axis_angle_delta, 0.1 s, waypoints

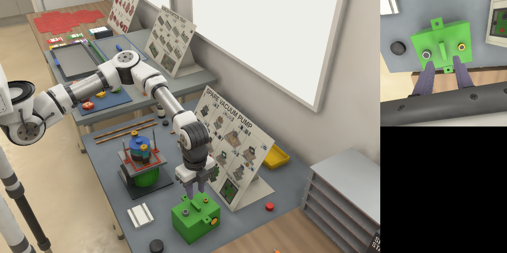R 642 -311 169, 0 1 -100, 99 15 0, 33. Base. Camera 312 -935 953, 36 71 -60, 88 -48 -3

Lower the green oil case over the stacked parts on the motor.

position: 0.0 0.1 -2.2; rotation: -0.47 -0.68 -0.57 0.8
base: 0.0 0.0 0.0
